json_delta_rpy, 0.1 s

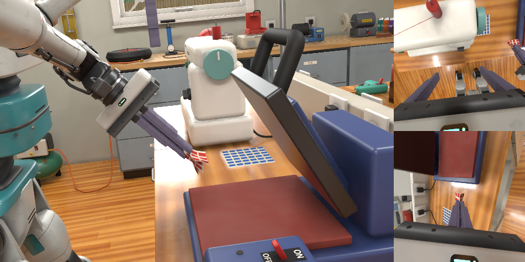R 464 -231 92, 67 -4 -74, -74 6 -67, 2. L 432 88 287, 0 0 -100, 0 -100 0, 128. Camera 433 -945 348, 8 95 -29, 99 -11 -9

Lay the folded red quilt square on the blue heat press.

{"right": {"position": {"x": 11.3, "y": -25.1, "z": 5.6}, "rotation": {"roll": 0.0, "pitch": -1.4, "yaw": -0.6}, "grip": 0.00}, "left": {"position": {"x": 0.0, "y": -0.1, "z": 0.0}}}
